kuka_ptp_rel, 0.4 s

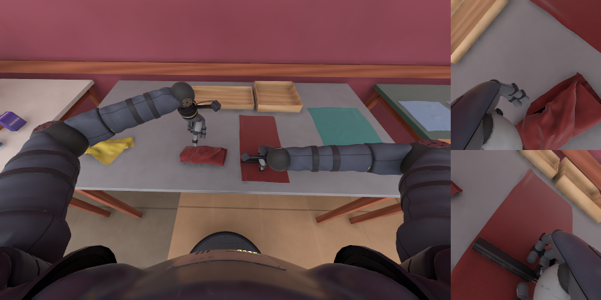R joints 70 46 -105 119 24 -72 96, 472 -157 -1, 0 0 -100, 100 -8 0, 18, tips 17 24 107, 17 70 108, 6 44 74, -10 40 66, -22 39 60. L joints 74 33 -80 94 68 -85 50, 529 112 92, -42 7 -90, -89 15 43, 78, tips 15 0 124, 24 -93 126, 7 -94 125, -10 -40 66, -22 -39 60. Torso joints 683. Base. Head 0 54. Camera 123 0 584, 58 0 -81, 0 -100 0

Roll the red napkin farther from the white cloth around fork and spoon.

R: PTP_REL {A1 2.21, A2 1.15, A3 1.81, A4 2.91, A5 3.20, A6 -2.29, A7 -1.54}
R: GRIP(18.2)
L: GRIP(78.2)
